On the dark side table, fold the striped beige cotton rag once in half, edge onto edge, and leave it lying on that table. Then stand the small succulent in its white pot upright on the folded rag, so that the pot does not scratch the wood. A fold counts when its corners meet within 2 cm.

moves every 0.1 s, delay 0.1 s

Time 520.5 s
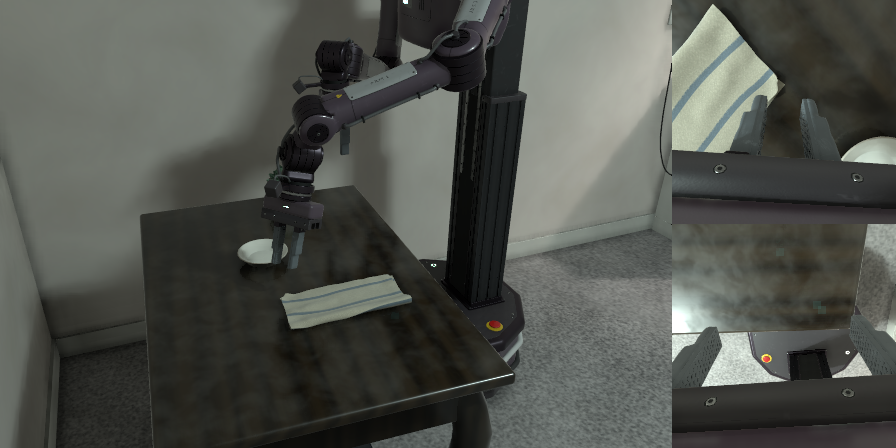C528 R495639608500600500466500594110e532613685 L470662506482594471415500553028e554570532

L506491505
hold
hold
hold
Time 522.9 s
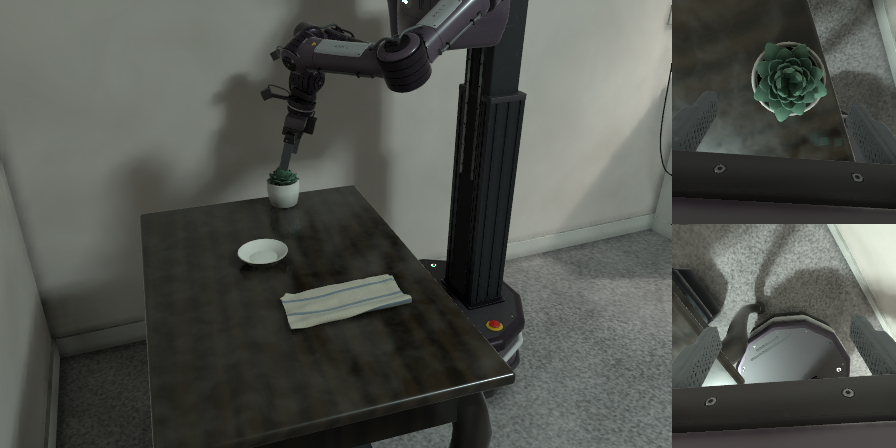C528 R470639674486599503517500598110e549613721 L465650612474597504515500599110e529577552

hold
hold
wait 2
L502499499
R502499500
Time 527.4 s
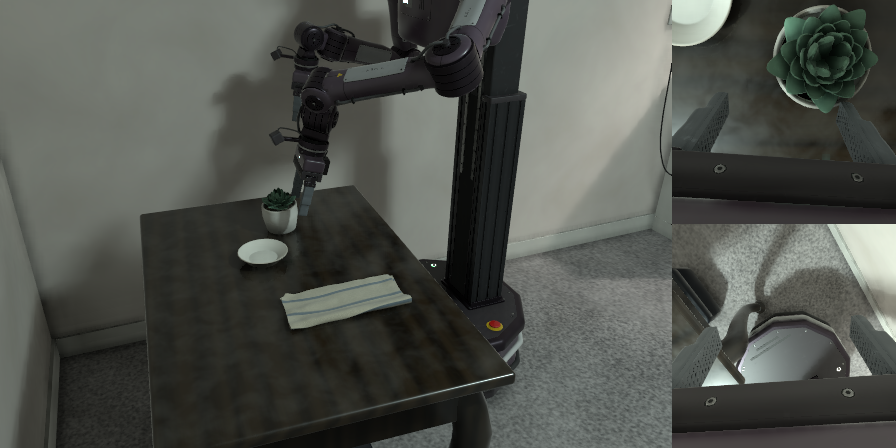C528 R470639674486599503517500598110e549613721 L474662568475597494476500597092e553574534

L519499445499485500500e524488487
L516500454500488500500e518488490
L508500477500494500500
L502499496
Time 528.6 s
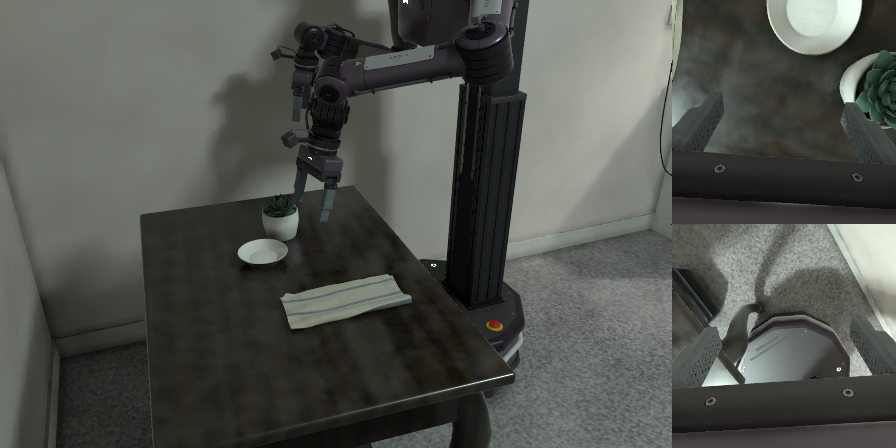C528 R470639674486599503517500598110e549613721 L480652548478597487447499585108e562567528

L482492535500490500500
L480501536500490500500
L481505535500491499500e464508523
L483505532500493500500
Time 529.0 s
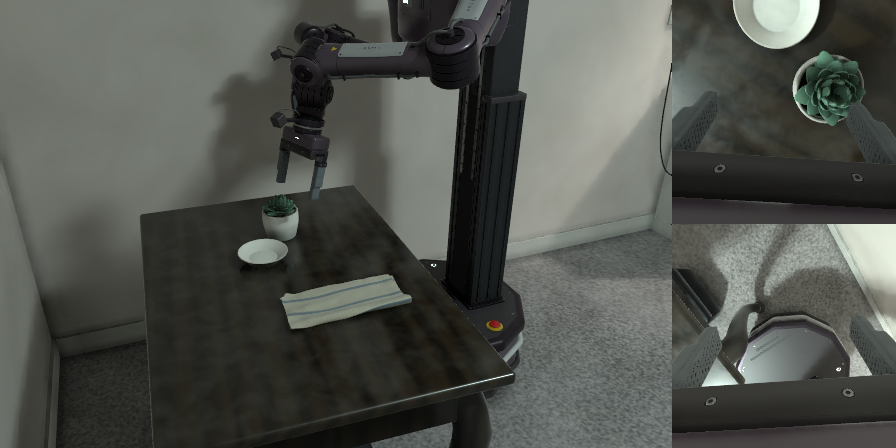C528 R470639674486599503517500598110e549613721 L472648562480597483435500576110e548571535

L488503524499495500500
L494502515500496500500
L497500507
hold
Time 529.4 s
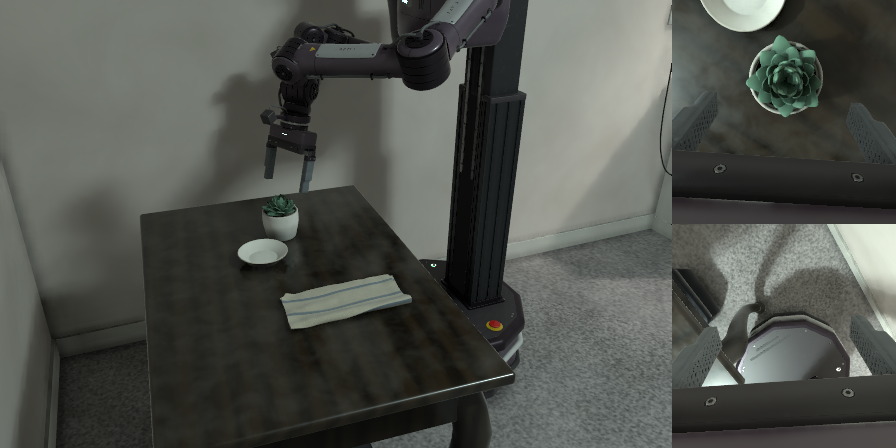C528 R470639674486599503517500598110e549612721 L466650572482597481428500570110e537573543

L501499500
hold
L501501500
L499507498
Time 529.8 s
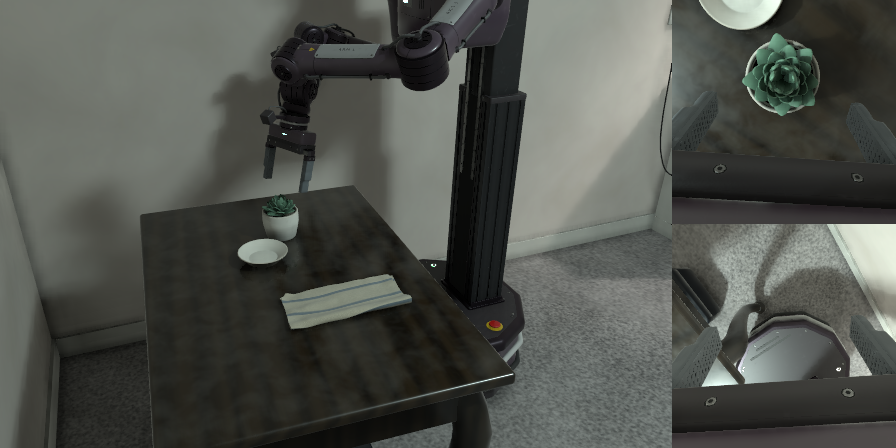C528 R470639674486599503517500598110e549612721 L465650573482597482428500570110e537573543

L498515496
L496522496
L496527495
L496529494
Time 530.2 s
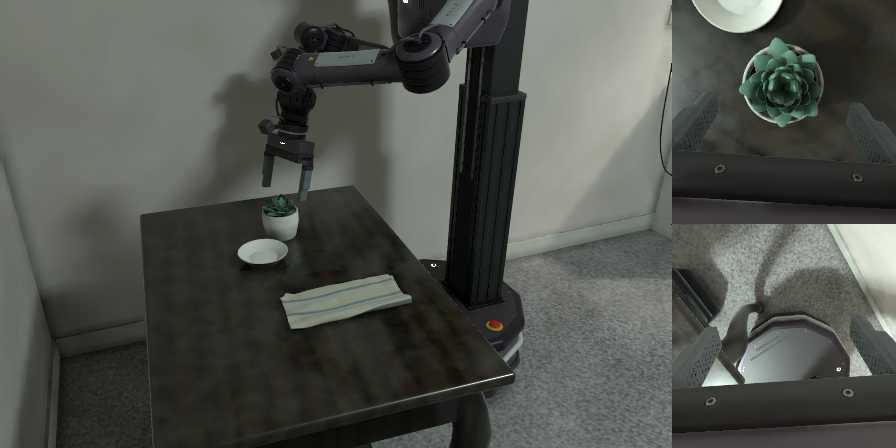C528 R470639674486599503517500598110e549612721 L464656571482597482428500569110e537575544

L495527495
L496522496
L498517497
L498514498
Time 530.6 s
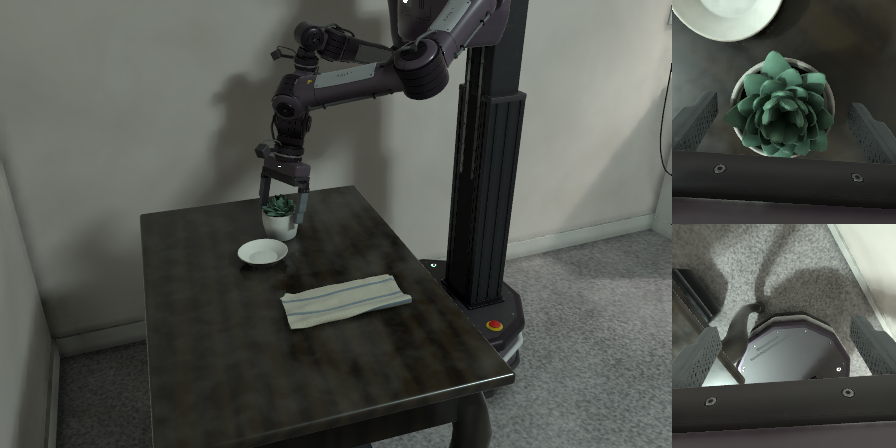C528 R470639674486599503517500598110e549612721 L462668569482597482428500570110e537579547

L498511498
L500506499
hold
L501499500
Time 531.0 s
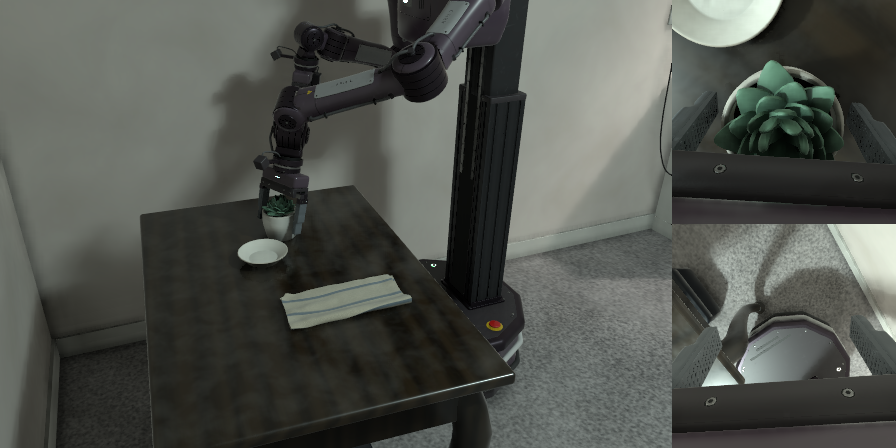C528 R470639674486599503517500598110e549612721 L461673568482597482428500570110e537580548

hold
L500499500499500500460
L500499500499500500460e496497500
L501499501500500500460
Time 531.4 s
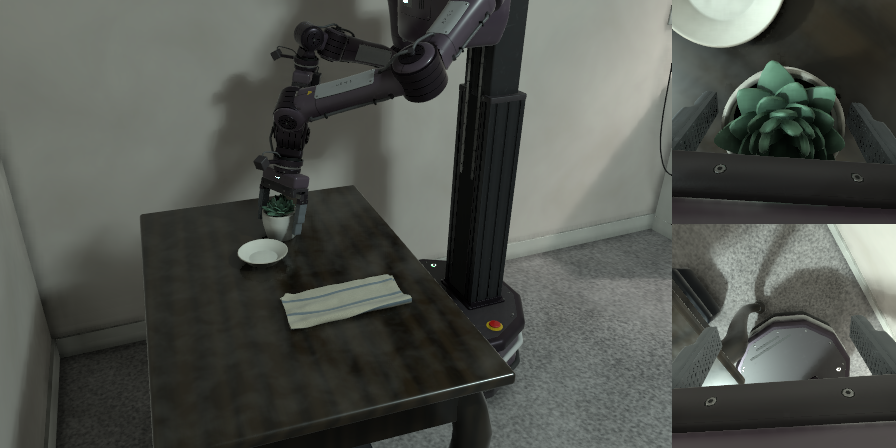C528 R470639674486599503517500598110e549612721 L461673568482597481428501570110e537580548

hold
L501499500
hold
L501499500500500500460
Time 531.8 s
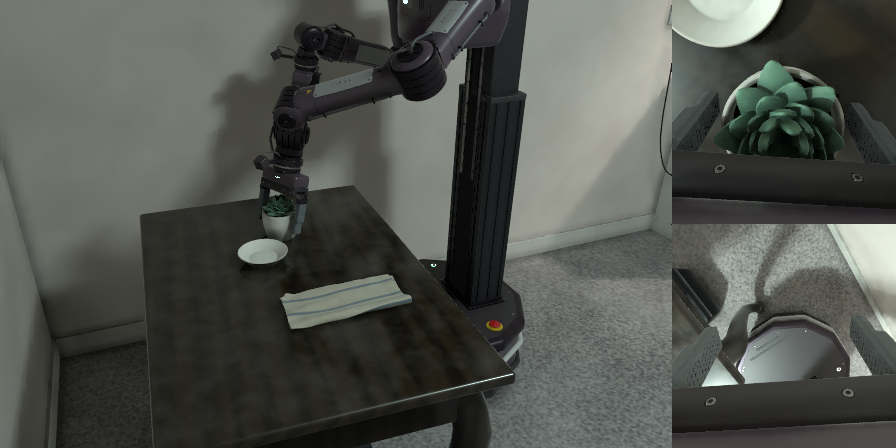C528 R470639674486599503517500598110e549613721 L461673568482597481428500570100e536580548

L501499501500500500460
L501499501500500500460
L501499501500500500490
L501497501500500500490
L502489501500500500490
L503480500
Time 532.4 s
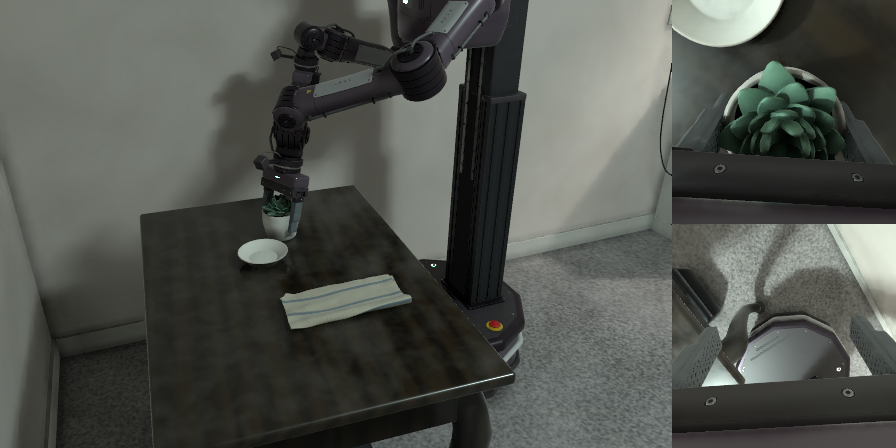C528 R470639674486599503517500598110e549613721 L461673568483597481428500570081e536580548

L504478500
L503480500
L502487500
hold
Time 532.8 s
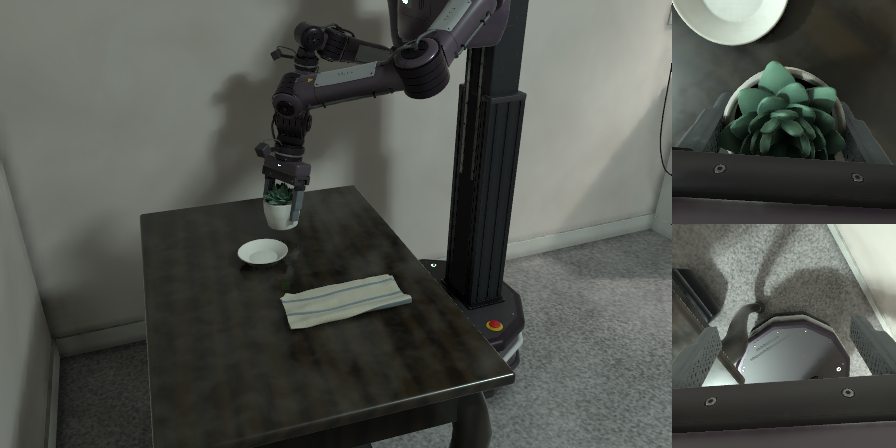C528 R470639674486599503517500598110e549613721 L462665568482597481428500570081e538578545

hold
hold
hold
L506498494
L513498486
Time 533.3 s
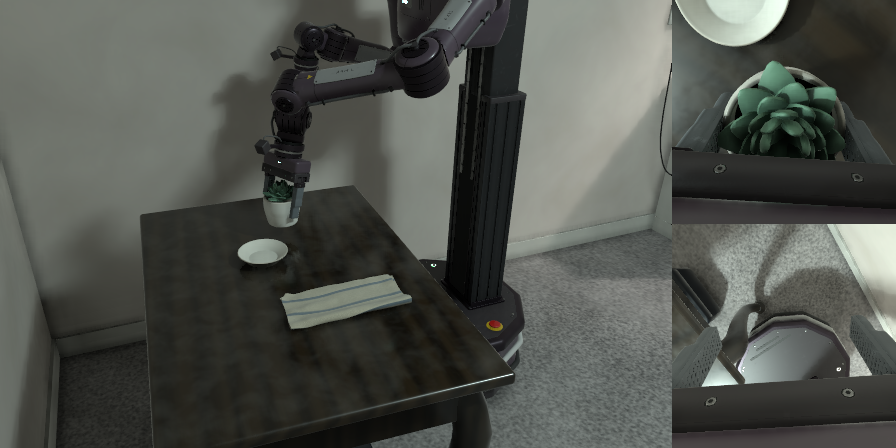C528 R470639674486599503517500598110e549613721 L462664568483597481428500570081e538577545

L521497477500499501500
L526497471
L528498466500499500500e527489479
L527498463
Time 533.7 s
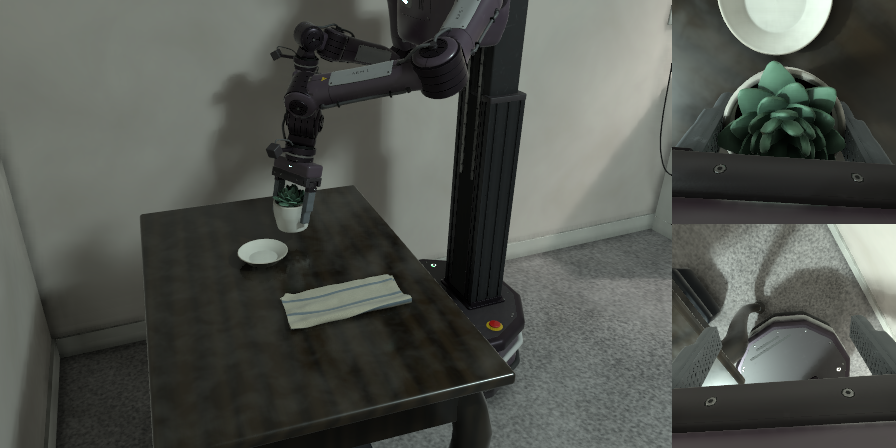C528 R470639674486599503517500598110e549613721 L470664558482596481427500569081e547576538

L524498460500499500500
L523499458500498500500
L521499456
L519498455500499500500
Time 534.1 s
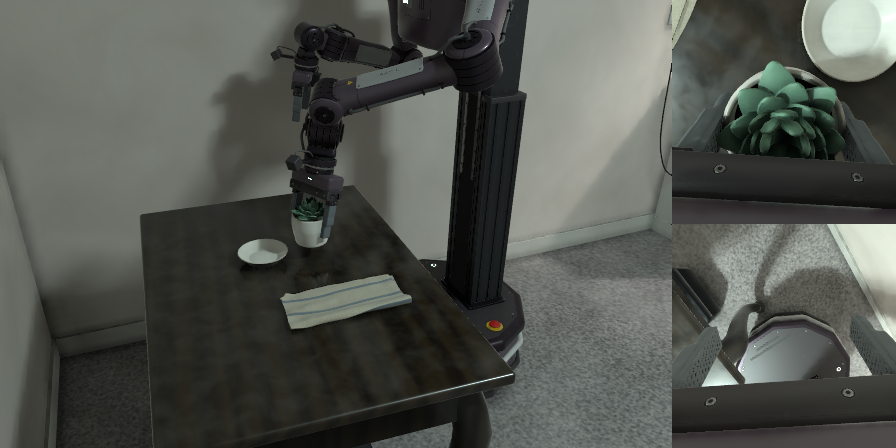C528 R470639674486599503517500598110e549613721 L481664540482597481426500567081e560571530

L518498454500498500500
L519498455e515488493
L519498455499499500500e513488494
L518498456499498500500
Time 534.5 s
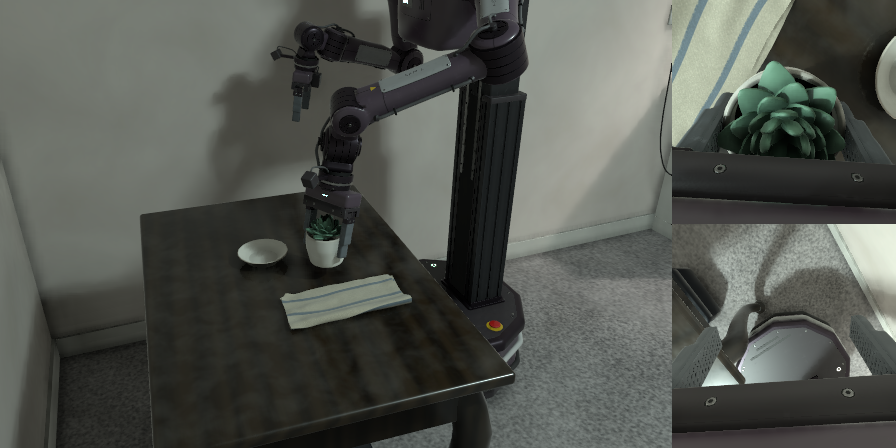C528 R470639674486599503517500598110e549613721 L489664520483597481425500566081e569566526

L517501461
L514504467
L509508478
L505509488
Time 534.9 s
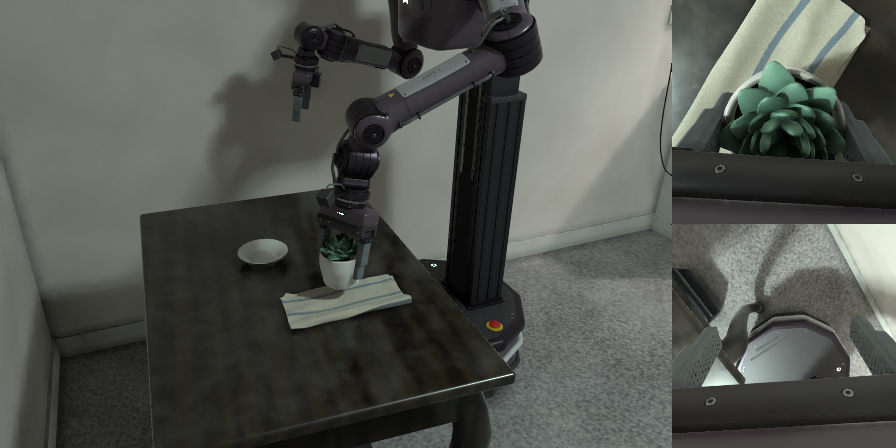C528 R470639674486599503517500598110e549612721 L496666502484597480424500565081e574563525

L503505496
L501500500
hold
hold
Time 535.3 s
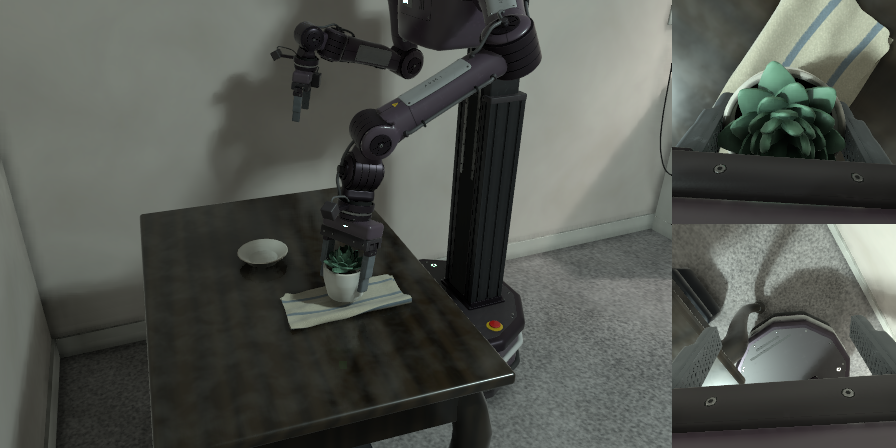C528 R470639674486599503517500598110e549612721 L497669498483597480424500565081e573564525

hold
hold
L500497502
L500497503
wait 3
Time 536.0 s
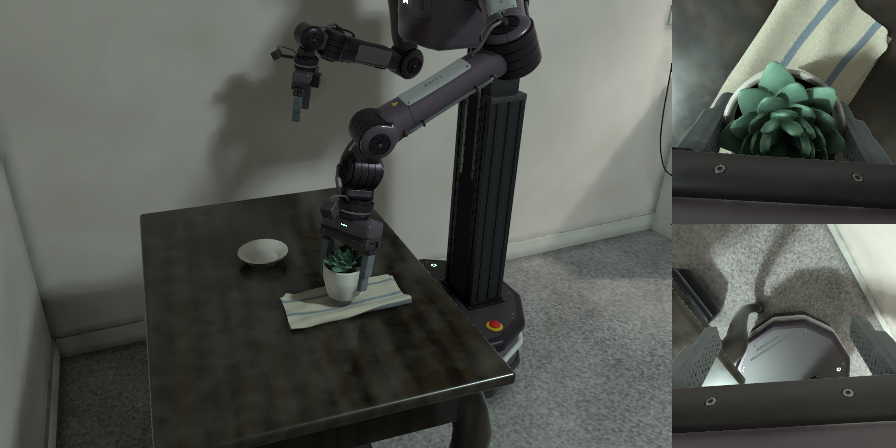C528 R470639674486599503517500598110e549612721 L497669499484597480424500565081e573564525

L501503501
L501508501
L501508501
L501505501
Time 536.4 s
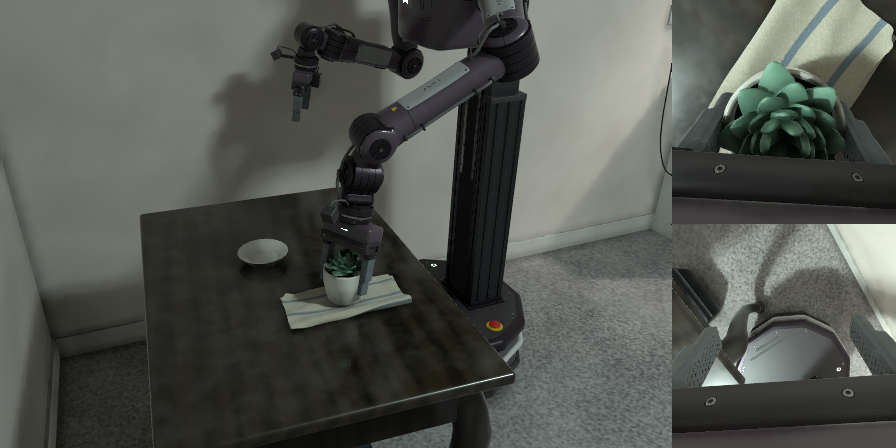C528 R470639674486599503517500598110e549612721 L497672499484597480424500565081e572565525

L500501501
hold
hold
L500499501500500500529
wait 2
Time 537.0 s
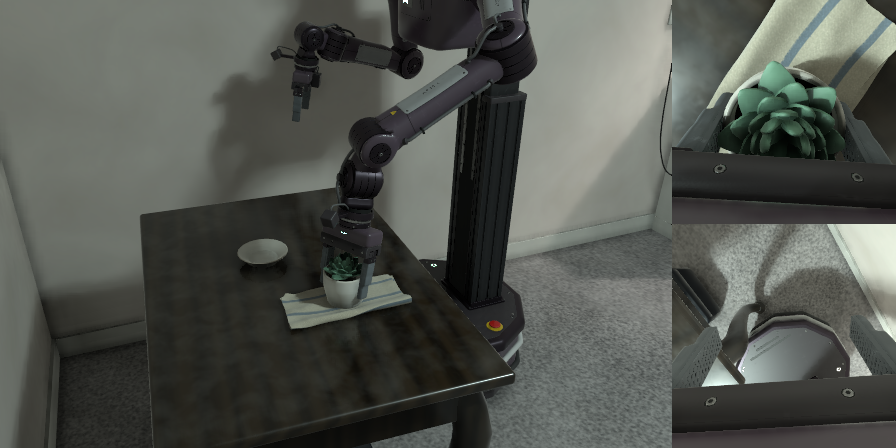C528 R470639674486599503517500598110e549612721 L497673499484597480424500565081e572566526

hold
hold
hold
L502497501
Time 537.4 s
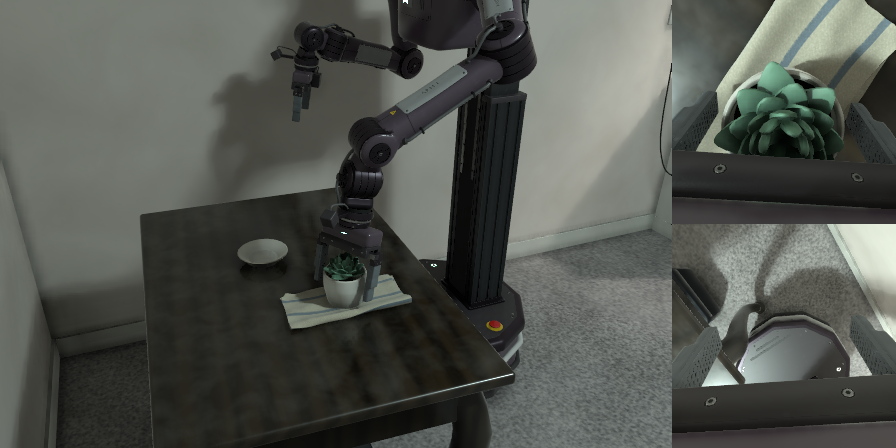C528 R470639674486599503517500598110e549612721 L497673499484597480424500565110e571566526

L503490503
L504480505
L506467507
L508457510
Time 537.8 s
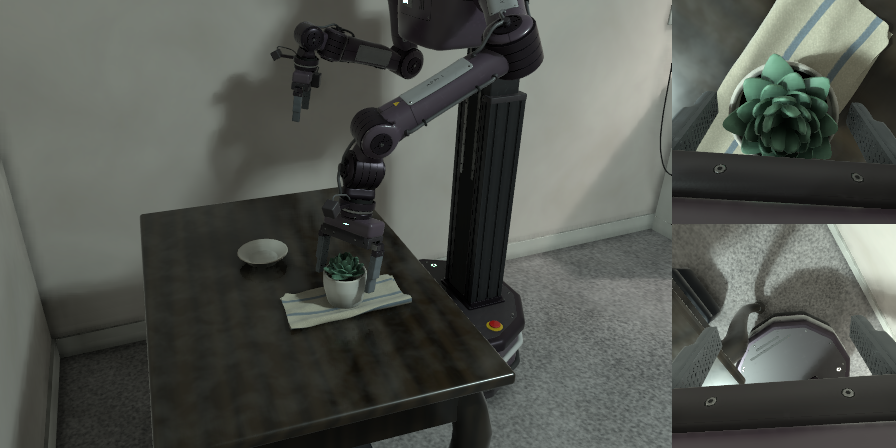C528 R470639674486599503517500598110e549612721 L498667500484597480424500565110e574564525

L508454510
L508456510
L506466508
L504477505
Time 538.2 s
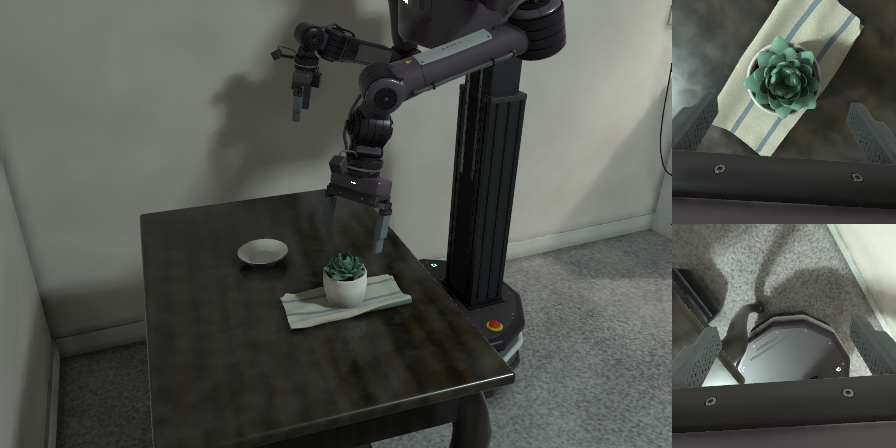C528 R470639674486599503517500598110e549612721 L502648504483596480424500565110e582556523

L502488503
hold
hold
hold
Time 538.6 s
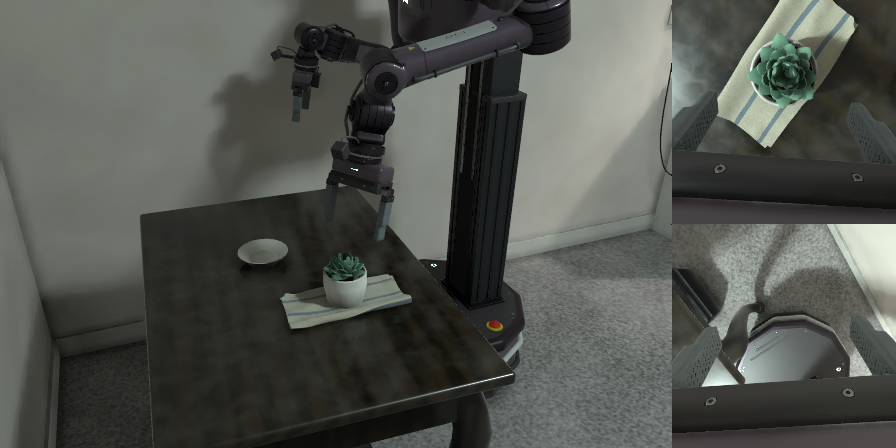C528 R470639674486599503517500598110e549612721 L502644504483597480424500565110e584553522

hold
hold
hold
hold
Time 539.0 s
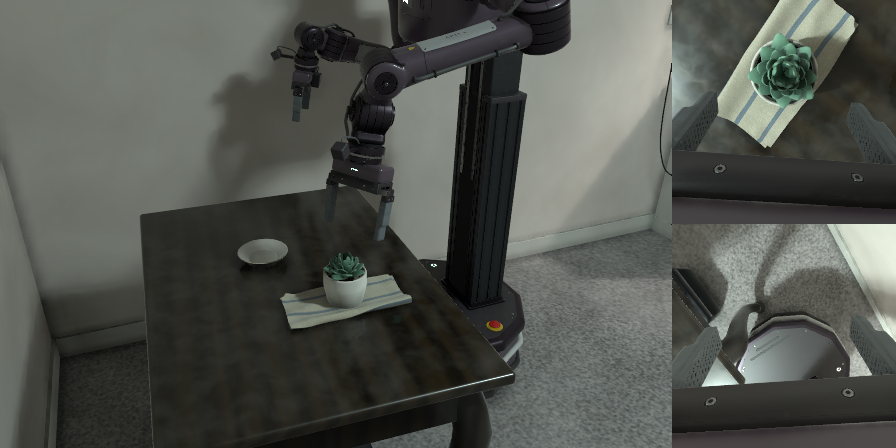C528 R470639674486599503517500598110e549612721 L502644505484597480424500565110e584553522

hold
hold
hold
hold
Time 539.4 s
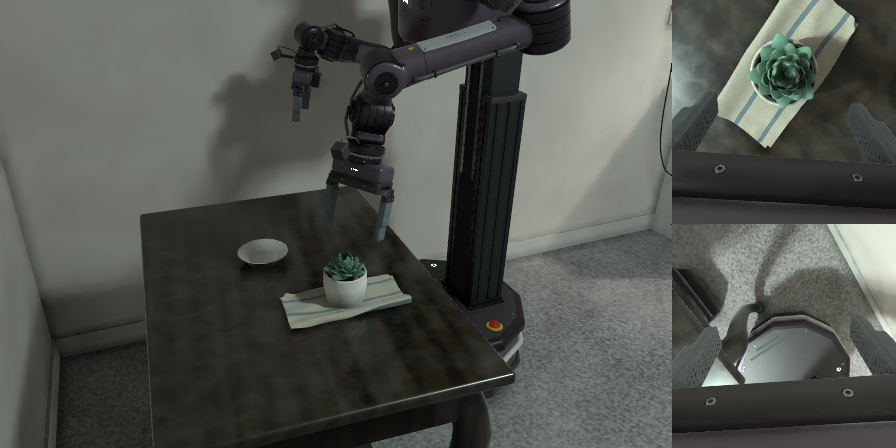C528 R470639674486599503517500598110e549612721 L502644505484597480424500565110e584553522

done
